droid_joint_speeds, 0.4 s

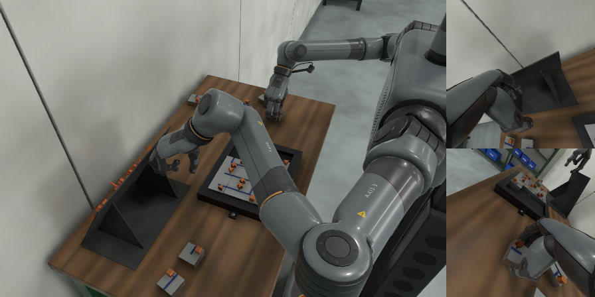R joints 5 61 -18 119 88 -71 -53, 440 -229 24, 0 0 -100, 10 99 0, 41, tips 16 17 123, 26 75 124, 6 75 124, -13 40 64. L joints 30 88 -31 133 53 -78 77, 533 301 212, 0 0 -100, -94 -34 0, 52, tips 17 -13 124, 27 -81 125, 6 -81 125, -13 -40 67. Torso joints 688. Base. Camera 194 770 836, 30 -65 -70, -91 -41 -1

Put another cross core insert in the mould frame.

[0.02, 0.07, 0.12, 0.27, -0.06, 0.02, 0.50, 0.73, 0.000, 0.004, -0.001, -0.002, -0.005, 0.000, 0.000, -0.007, 0.000, 0.000, 0.001, -0.011, 0.00, 0.00, 0.00, 0.00, 0.00, 0.00, 0.00, 0.46, 0.000, 0.000, 0.000, 0.000, 0.000, 0.000, 0.000, 0.000, 0.000, 0.000, 0.000, 0.000, 0.000, 0.000, 0.000, 0.000]
